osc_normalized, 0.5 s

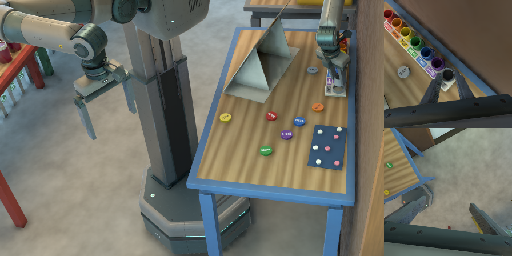R 410 -532 459, 0 0 -100, 0 -100 0, 128. L 498 435 74, 3 35 -94, 100 -8 0, 38. Base. Camera 1394 -998 1356, -59 44 -67, 67 73 -11

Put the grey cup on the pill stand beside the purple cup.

[0.000, 0.000, 0.000, 0.000, 0.000, 0.000, -1.00, 0.007, 0.000, -0.155, 0.000, 0.000, 0.000, 0.55, 0.000, 0.000, 0.000]
